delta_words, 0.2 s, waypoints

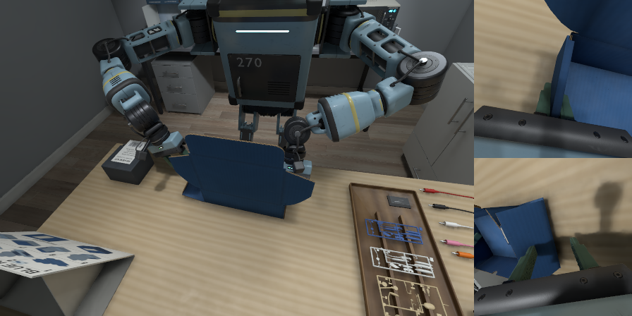R -211 543 528, 40 91 -12, -87 42 26, 61. L 112 582 415, -12 90 -42, -96 0 28, 9. Base. Camera 602, -5 70 72, 100 7 0

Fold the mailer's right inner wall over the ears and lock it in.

R right 15 down 19 near 7 tipaway 0 open 1 L left 1 down 11 near 2 tipnear 1 close 2
